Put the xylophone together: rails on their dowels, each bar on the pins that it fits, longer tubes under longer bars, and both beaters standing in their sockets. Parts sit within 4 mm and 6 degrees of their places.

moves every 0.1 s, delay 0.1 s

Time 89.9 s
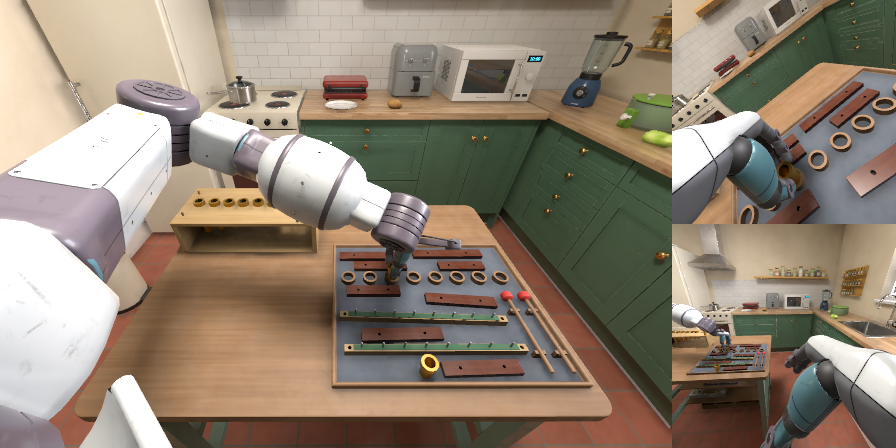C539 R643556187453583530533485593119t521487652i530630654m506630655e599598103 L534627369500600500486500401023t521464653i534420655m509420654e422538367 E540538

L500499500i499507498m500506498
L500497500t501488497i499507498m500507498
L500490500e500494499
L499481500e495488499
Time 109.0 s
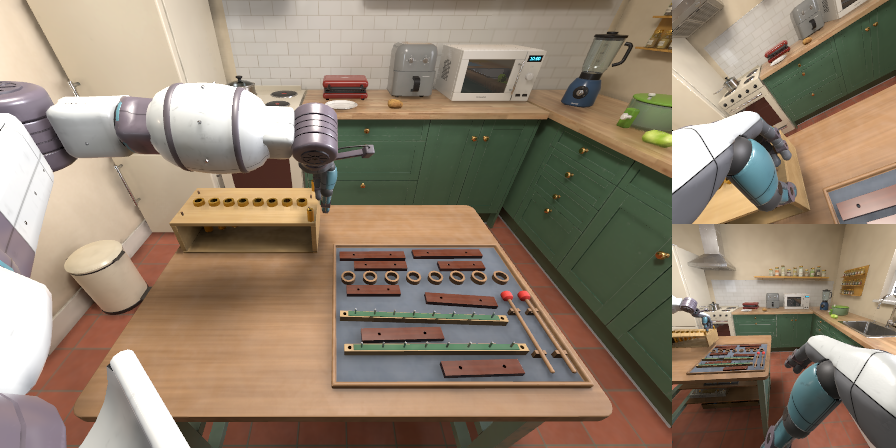C539 R643555187453583530533485593119t521487652i530630654m506630655e599597103 L493598396501600506513506401036t521470653i534414655m509414654e382533350 E540538

L536514461501504501500
L537514462501504501500e537492519
L538514462501503500500e543492520
L538514462502503500500e546495520
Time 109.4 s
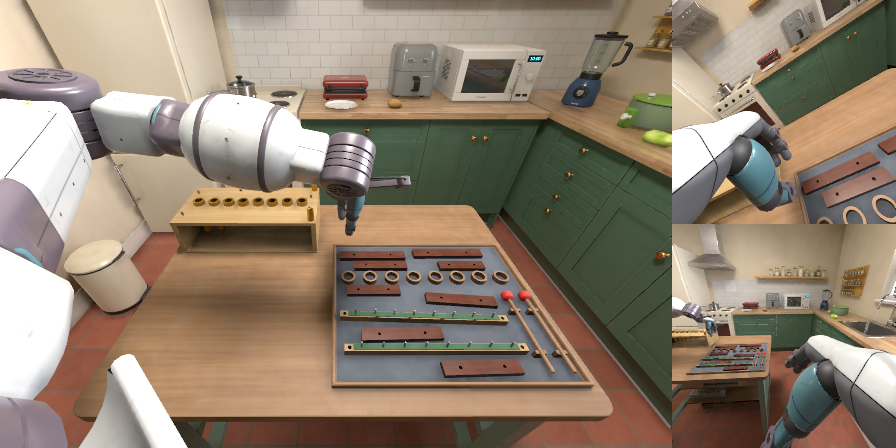C539 R643555187453583530533485593119t521487652i530630654m506630655e599597103 L508604380501600509509509401036t521470653i534414655m509414654e397531358 E540538

L538514462502503500500e549498518
L536515462501503501500e552498517
L535515462501503501500e553499515
L537513462502504500500e555500513
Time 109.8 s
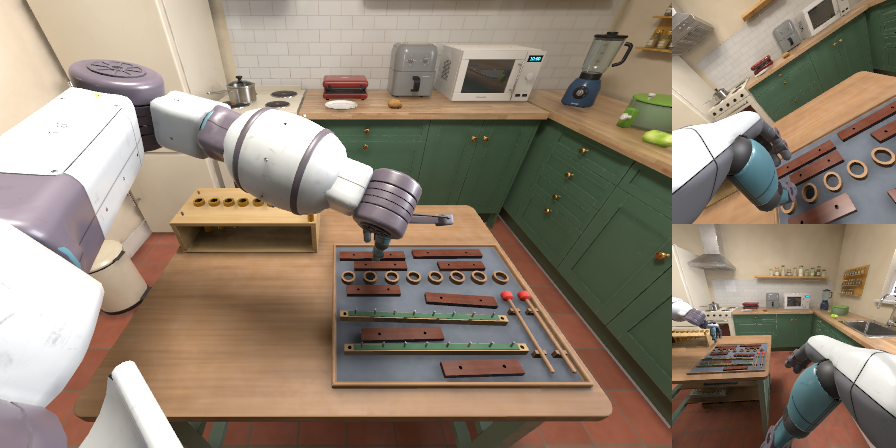C539 R643555187453583530533485593119t521487652i530630654m506630655e599597103 L523610364500599511504511401036t521470653i534414655m509414654e418530365 E540538

L537514461502504500500e560503510
L537514461502503501500e562508508
L536514462501503501500e562509504
L533520465501503501500e559512501
